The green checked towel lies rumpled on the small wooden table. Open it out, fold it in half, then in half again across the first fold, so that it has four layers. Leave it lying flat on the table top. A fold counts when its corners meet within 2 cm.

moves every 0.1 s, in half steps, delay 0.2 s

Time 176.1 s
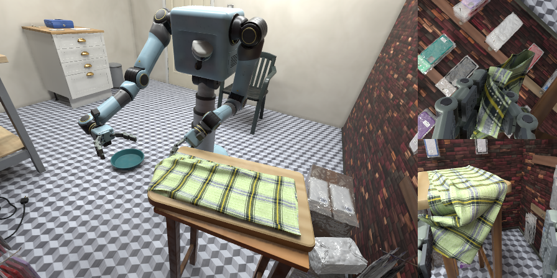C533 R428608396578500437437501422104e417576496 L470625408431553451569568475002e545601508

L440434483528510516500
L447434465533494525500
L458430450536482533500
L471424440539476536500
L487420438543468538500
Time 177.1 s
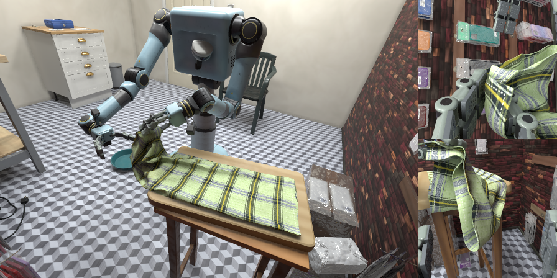C533 R428608396578500437437501422104e417576496 L456581385420535451509587548003e534599477

L548412447538448544500
L560414449534448547500
L573420450534448549500
L580426453534448549500
L586436456530450547500
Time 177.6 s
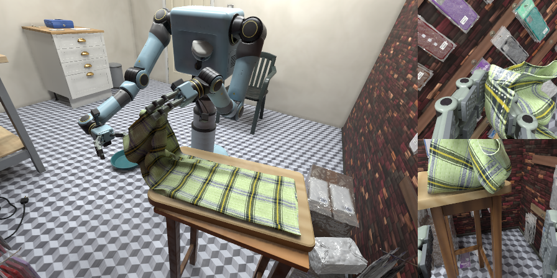C533 R428608396578500437437501422104e417576496 L470560372434526429454561565003e537597466

L588448457526452546500
L563468470517468531500
L526488489505486513500
L504498500
L499500502500498500500
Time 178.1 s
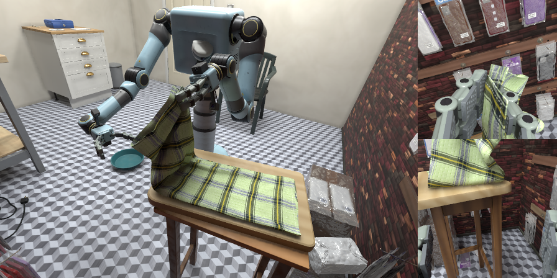C533 R428608396578500437437501422104e417576496 L487549364452522415420529553003e546594457

hold
hold
hold
hold
hold
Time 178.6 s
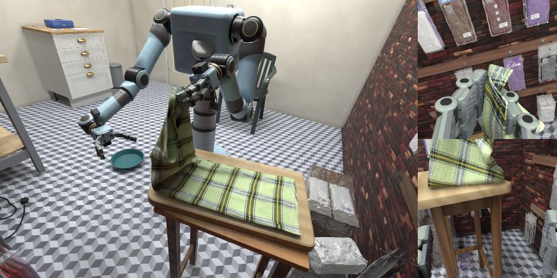C533 R428608396578500437437501422104e417576496 L487549364453523415420529552003e545594457

hold
hold
hold
hold
hold
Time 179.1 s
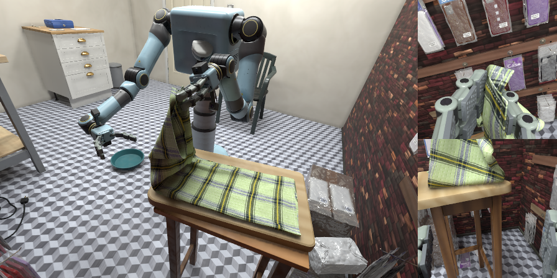C533 R428608396578500437437501422104e417576496 L487549364453523415420529552003e545594457

hold
hold
hold
hold
hold
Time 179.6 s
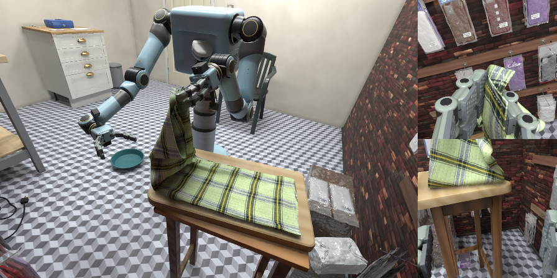C533 R428608396578500437437501422104e417576496 L487549364453523415420529552003e545594457

hold
hold
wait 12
R501466498500498500500 L526494489499490517500
R500432496500496500500 L553490477500480537500
R500418496497496501500 L568490472498476545500
